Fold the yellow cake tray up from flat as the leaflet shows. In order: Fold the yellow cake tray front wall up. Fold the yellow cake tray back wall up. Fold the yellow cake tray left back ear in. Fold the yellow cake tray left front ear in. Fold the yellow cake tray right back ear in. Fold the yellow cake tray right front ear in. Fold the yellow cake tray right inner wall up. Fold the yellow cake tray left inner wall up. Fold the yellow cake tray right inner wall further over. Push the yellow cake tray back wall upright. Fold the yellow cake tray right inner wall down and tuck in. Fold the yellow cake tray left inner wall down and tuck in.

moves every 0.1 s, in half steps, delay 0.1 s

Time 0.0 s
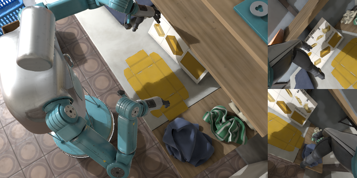C569 R502779330500600500593500538096t515488623i521606624m504606625e468783273 L497759423500600500407500462096t515512623i521394624m504394625e437753460

hold
B499495506
B498482520
B497467537
B497456549
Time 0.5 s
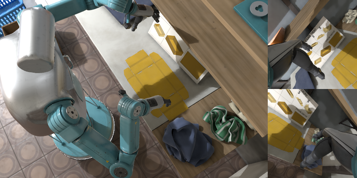C569 R505779331500600500591500542096t515488623i521606624m504606625e471783272 L496759424500600500409500458096t515512623i521394624m504394625e435753458

B497453552
B497460545
B498474530
B499490512
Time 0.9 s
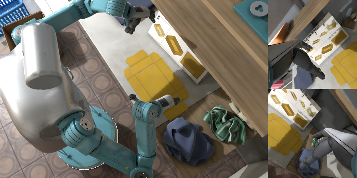C569 R515779331500600500584500554096t515488623i521606624m504606625e489783269 L492759422500600500416500446096t515512623i521394624m504394625e427753448

hold
hold
hold
hold
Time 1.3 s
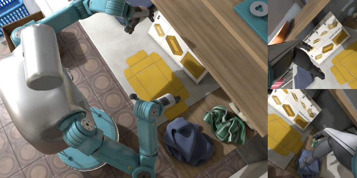C569 R515779332500600500583500555096t515488623i521606624m504606625e492783269 L492759423500600500417500445096t515512623i521394624m504394625e425753446

hold
hold
hold
Li499500500m500508500
Li497500500m500530494
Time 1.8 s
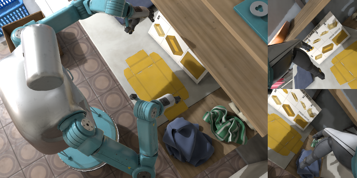C569 R515779332500600500583500555096t515488623i521606624m504606625e492783269 L492759423500600500417500445096t515512623i521394624m504394625e425753446

Li495500500m501553474
Li495500500m502553453
Lm502532456
hold
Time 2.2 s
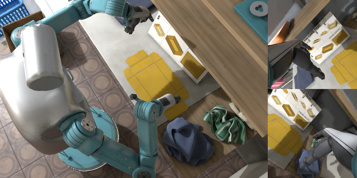C569 R515779332500600500583500555096t515488623i521606624m504606625e492783269 L492759423500600500417500445074t515512623i516395624m505452592e425753446

hold
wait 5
Rm500499500
Ri498500500m500485500
Ri496500500m500453485
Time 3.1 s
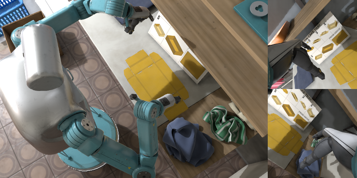C569 R515779332500600500583500555096t515488623i521606624m504606625e492783269 L492759423500600500417500445072t515512623i515395624m507456575e425753446

Ri495500500m501444465
Ri496500500m502456453
Rm502480462
Rm501494481
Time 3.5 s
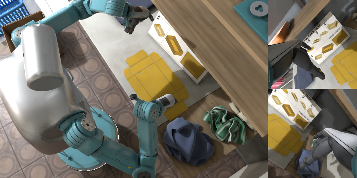C569 R515779332500600500583500555074t515488623i516605624m505549594e492783269 L492759423500600500417500445072t515512623i515395624m507456575e425753446

Rm501498493
Rm500500498
hold
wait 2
R505510504500490500500e492496482 L493514495t500498501i500508502e492504509
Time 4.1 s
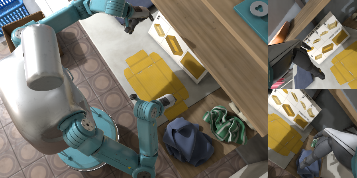C569 R515779332500600500583500555072t515488623i516605624m506544574e492783269 L492759423500600500417500445072t515512623i515395624m507456575e425753446

R511520507502480499500e485490462 L487532489502502499500t500493502i500513502e483506519
R514528513503472498500e482484453 L480544489502504499500t500489501i500516497e475506528
R516534516504466500500e481492462 L474552487499504498500t500488501i500512494e470506533
R519536517504462500500 L473554485499504498500t500490500i500511488e469502531
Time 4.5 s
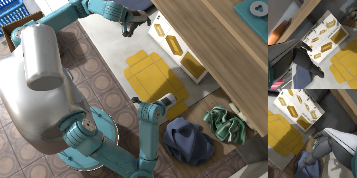C569 R517783334500600501576499565072t515488623i516605624m506544574e490781263 L489764421501600501416501446060t515506625i515408625m507456575e422754450

R521538516504462500500 L475556484500504500500t500493497i500505493e472498527
R520540519503462498500 L478556485502504499500t500492491i500503493e472494527
R520540519503462498500 L478558485501504497500t501491490i500500499e477504520
R520538519504462500500 L476556486499504498500t501490499i501507497m500501498e480520514
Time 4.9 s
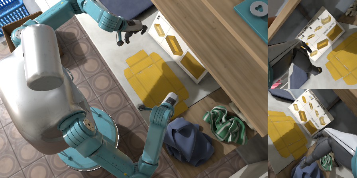C569 R521791338500600503554497584072t515488623i516605624m506544574e486784260 L484776417502600502414503449042t515494622i515418615m507456575e416754456

R520536519504462500500 L476554486500504500500t500503503i500500499m500500499
R520536519503462498500 L476554486500504500500t499501498
R519536517503462498500 L475554484501504497500t499498495i499500500
R517536518503462498500 L474556483501504497500t500489496i501508499m500500498
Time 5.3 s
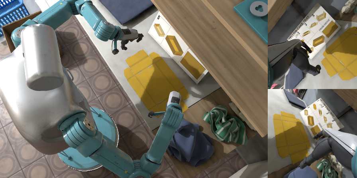C569 R525799342499600506528495596072t515488623i516605624m506544574e487786263 L479788414503600502413504451037t516490620i516420612m507456574e412759458

R517538518502462499500 L474556483502504499500t500501497i500499500m499500500
R520540519502462499500 L474556483500504500500t500501500i500500499
R520538519503464498500 L472556484499506498500t500498499i500502499m500500498
R520538519503464498500 L472556484501506497500t500502499i500499500m500500501
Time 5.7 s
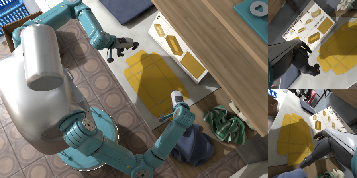C569 R529807346497600507500493600072t515488623i516605624m506544574e489788270 L473800410505600503411506454033t516486615i516421612m506456573e409767458

R520536519503462498500 L474556483t500502496i500496501e486526499
R522536518503462498500 L476558482502504499500i499495501
R522538518502462499500 L476558482
R520538519502462499500 L477556483501504497500
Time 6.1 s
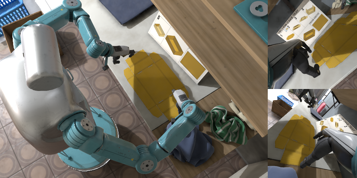C569 R533815350496599509472490595072t515488623i516605624m506544574e493788280 L468813407507600503410507457035t516488612i516419612m506456574e405774458

R520536519503464498500 L478554485501504497500
R517528513502472499500 L482542489
R510516510502482499500 L488528491500502500500
R505508504499492498500 L493514495500502500500
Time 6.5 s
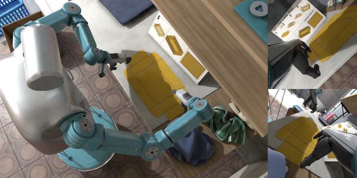C569 R537823354493599510449488585072t515488623i516605624m506544574e498785293 L463824403508600504409509459036t516488611i515419612m506456574e402780456

R501502502499498498500
R502500499
hold
R502504499
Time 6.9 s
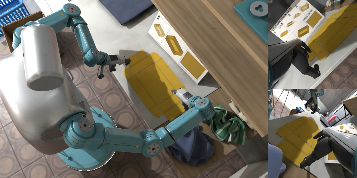C569 R538824355493599510445488583072t515488623i516605624m506544574e498784295 L462826403508600504409509460036t516488611i515419612m506456574e401781456

R502520499497500499500
R503540498496500498500
R503548498496500498500
R502548499496500498500
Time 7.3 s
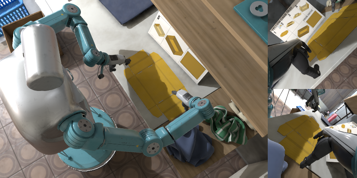C569 R538828354494599509445490583072t515488623i516605624m506544574e498785296 L462826403508600504409509460036t516488611i515419612m506456574e401781456

R499536503496500498500
R498522505496500498500
R494510510
R487504517
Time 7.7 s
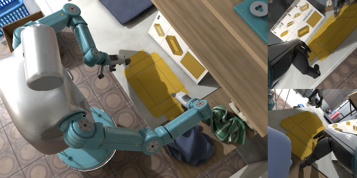C569 R538836355496600506445493583072t515488623i516605624m506544574e497786298 L462826403508600504409509460036t516488611i515419612m506456574e401781456

R478500526
R471500537
R462500547
R459500553t500502501
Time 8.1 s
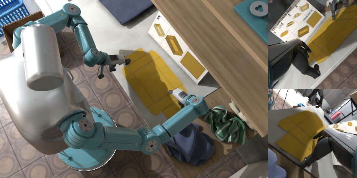C569 R534836360496600506445493583073t515487623i516605624m506544574e496789299 L462826403508600504409509460036t516488611i515419612m506456574e401781456

R457502554
R457502554
R461500550
R466498542
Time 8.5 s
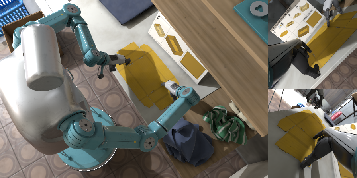C569 R525836371496600505445493583073t515486622i516605624m506544574e493792302 L462826403508600504409509460036t516488611i515419612m506456574e401781456

R476500530t501503501
R487498517
R494488506t500502501
R495478503
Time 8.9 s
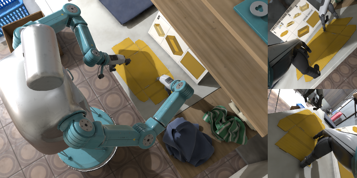C569 R519836378496600505445493583071t516488623i516605624m506544574e491794305 L462826403508600504409509460036t516488611i515419612m506456574e401781456

R482474517t500499500
R465478536499500498500t500498499
R448488550496500498500
R439496555493500495500
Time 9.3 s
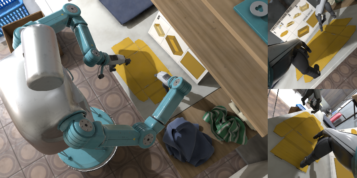C569 R515831382497600505445494583071t515489623i516605624m506544574e491794306 L462826403508600504409509460036t516488611i515419612m506456574e401781456

R435502555490500494500
R436504553490500494500
R442504547493500495500 L501508502
R453506538495500496500 L503516501
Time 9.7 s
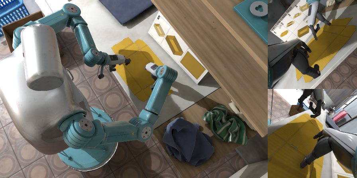C569 R502831393501600499445502584072t516488623i516605624m506544574e488796313 L462826403508600504409509460036t516488611i515419612m506456574e401781456

R473520522 L502522499e499502498
R491532508 L502526499
R499530498 L504530500
R502524499 L504532500
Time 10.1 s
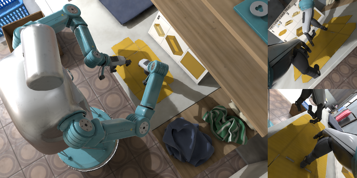C569 R495835398503600496445505583072t516488623i516605624m506544574e485798317 L463830403508600504409509460036t516488611i515419612m506456574e400782456

R502522499 L503524501
R501530497 L503516501
R499530498i499500500 L503510501
R499528498
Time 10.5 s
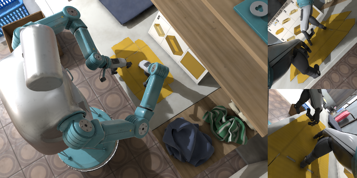C569 R495837398501600500445501583072t515488623i516606624m506544574e484799316 L463835403508600504409509460036t516488611i515419612m506456574e399785455

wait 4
L502500503
Rt500502500i499500500 L503500505
hold
hold
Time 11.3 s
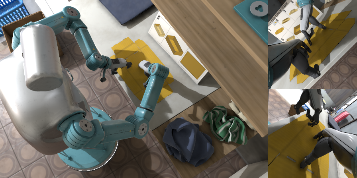C569 R495837398501600500445500583073t515487622i516606624m506544574e484799316 L463835403508600504409509460036t516488611i515419612m506456574e399785455

Rt500501500
Rt499499499
Rt499496498 L500506500
L498516497500496500500
L498522497500494500500
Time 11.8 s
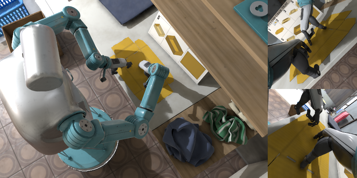C569 R495837398501600501445500583073t515487621i515606624m506544574e484799316 L463836403508600504409509460036t516488611i515419612m506456574e399785455

L500520500
Rt500499500 L507514505
Rt500499500 L513508511
L519508517t500500501
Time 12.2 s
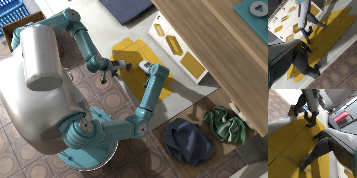C569 R495837398501600501445500583076t514484620i515606624m506544574e484799316 L463839402508600504410509458036t515488611i515419612m506456574e399787453

L520508519e506490506
Rt501499500i500499500 L516506516
L514506513t499498501
L513500511t499497501
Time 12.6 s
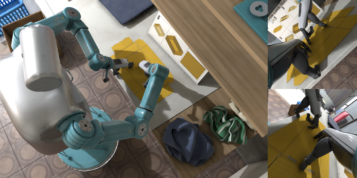C569 R495837398501600501445500583077t514483620i514607623m506544574e484799316 L466839404507600504410508458038t516491611i515419612m506456574e400785454

Ri502498501 L511490512t498495500
Ri502497502 L513480511
Rt502500500i503496502 L515472510t499493498
R497524495489500497500i504495502 L518470511
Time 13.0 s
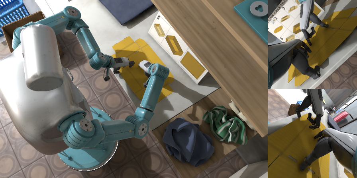C569 R495838399501600501445500584078t514483620i513608622m506544574e484799316 L467837405507600504410508458039t515492613i515419612m506456574e401784454

L521470513t500492497
Ri505496502 L501482506t500496498
Ri505496502 L468500493t500501500
L454524492t500503501e477512504
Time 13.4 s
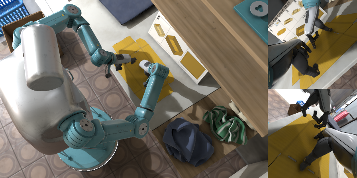C569 R495838399501600501446500584077t515483620i513606623m506544574e484799316 L469831407508600504410509458032t514485611i515419612m506456574e401782456

Ri505496502 L463546500e474516503
L481546506
Ri505495502 L493526504t501501500
Rt501501500
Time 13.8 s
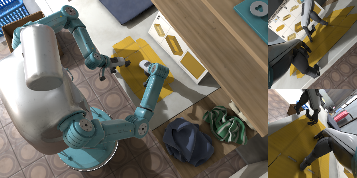C569 R495837399501600501446500584077t515483620i514606623m506544574e484799316 L461839406508600504410509458035t514488612i515419612m506456574e396785456

Ri505495502
Ri506495502
Rt501500500 L507502496
L517498490500504500500
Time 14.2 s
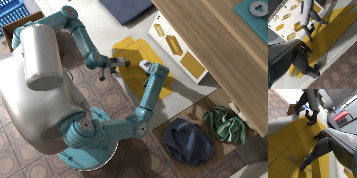C569 R495837399501600501446500584077t515483620i514606623m506544574e484799316 L461839406508600504410509458035t515487611i515419612m506456574e396785456

Rt500499500 L521500488
L514506497
L509510504
Ri506495502 L513510511
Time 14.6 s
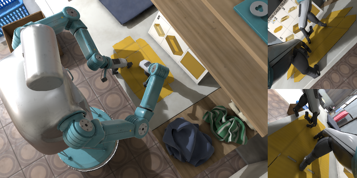C569 R495837399501600501446500584077t515483620i515606624m506544574e484799316 L464839404508600504409509460036t515488611i515419612m506456574e398786455

L520508514500500500500
L522508518
L522506518t500499501
R498526492t500503502 L519506517
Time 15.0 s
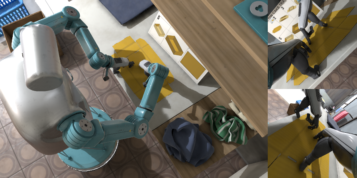C569 R495837399502600501446500584077t515482620i515605624m506544574e484799316 L466839406507600503409508460039t515491611i515419612m506456574e399785455

Rt500504503 L515502514501498502500t499494500
L516496516498498508500t499492499e510482506
Rt500505502 L518488515494500513500t498490498
Rt500506502 L520480514492500518500t497489497
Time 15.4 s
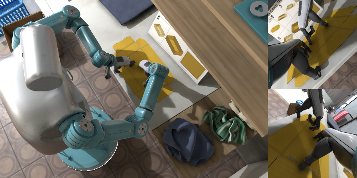C569 R496837399502600501447500585076t515484621i515605624m506544574e484799316 L467838407503600501409503460042t517494614i515419612m506456574e400783455

Rt499507502 L521476513491500521500t497488496
L525474516491498524500t496488495
Rt499507502i507495502 L508480509495498512500t497488495
L474492499506500487500t497488494
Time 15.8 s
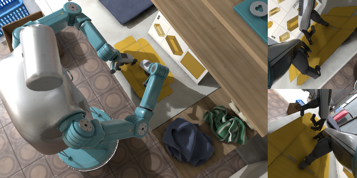C569 R496837399502600500447501585074t515486622i514605624m506544574e484799316 L469834408486599494410485460039t516492614i515419612m506456574e404778456

Rt500507502i508495502 L455514498513500470500
L460534502514500464500t499500499e453532511
Rt500506501 L476534507512500472500t501506503
Rt499503501 L490520503
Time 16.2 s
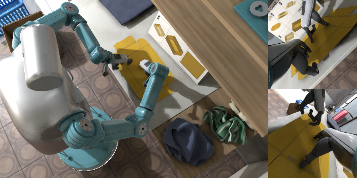C569 R496837400502600500447501585072t515488622i515605624m506544574e484799316 L463836408503600501409503459028t513481608i515419612m506456574e397782458

Rt499500500 Lt501505502
Rt498497499i507496501 Lt501502501
Rt498496498
Ri507497501
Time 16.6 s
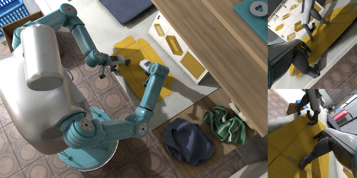C569 R496837400502600501447500585074t514485621i516605624m506544574e484799316 L461839409508600504409509459035t515488611i515419612m506456574e395784458

Ri507498501
L501500497
Ri507499500
Ri507499500
Rt501500500i507499500
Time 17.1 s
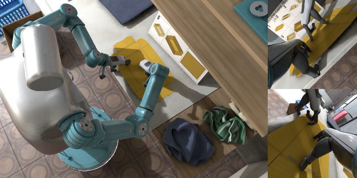C569 R496837400501600501447500585076t514484620i516606623m506544574e484799316 L462839408508600504409509459035t515488612i515419612m506456574e395784458

Ri507500500
Ri507500500 L501502502501500497500
Ri507500500 L504502507505502488500
Ri507500500 L508502509509504479500
Ri507500500 L514504513506504483500
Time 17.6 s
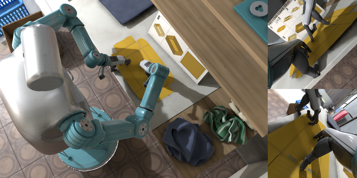C569 R496837399501600501447500585076t514484620i516607623m506544574e484799316 L462838409514599506409515461035t515488611i515419612m506456574e394784458

L520504514
Ri507500500 L519502512t500500501
Ri506500500 L511498507
Rt501500500 L505492504
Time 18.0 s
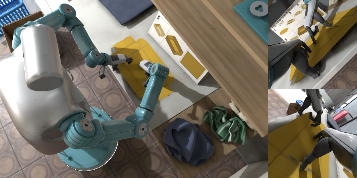C569 R496838399501600501447500585076t514484620i516607623m506544574e484799316 L465838411519598508410520462036t515488611i515419612m506456574e393784458

L505488504
Ri506501499 L506482506499500503500
L508478507498500508500e513478506
L515474510497500511500t499498500e517470509
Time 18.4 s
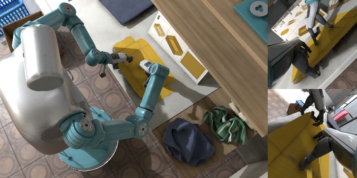C569 R496838399501600501447500585077t515484620i516608623m506544574e484799316 L466835411518598507409519462037t516489612i515419612m506456574e394783459

L522472515495500512500
L528474516494500510500t499498499
L531478519496500509500t499497499
L535484521t499497498
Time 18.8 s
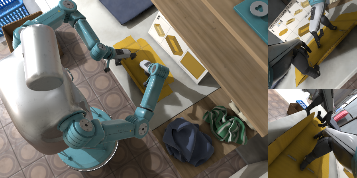C569 R496838399501600501447500585077t515484620i516608623m506544574e484799316 L470830414510599504408511462037t515489612i515419612m506456574e397778460

L538492522
Ri505500500 L537502525498500501500
Ri505500500 L535510526t500498499e511490499
Ri505500500 L534518524
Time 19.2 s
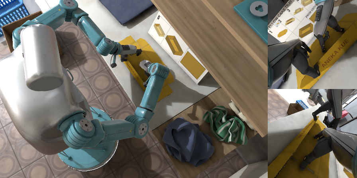C569 R496838399501600501447500585077t515484620i516608623m506544574e484799316 L478829419508600503408509461035t515488611i515419612m506456574e400775460

Ri505500500 L532518521
Ri505500500 L531488519499500503500
Ri505500500 L538454522497500506500
Ri505500500 L559464531495500515500
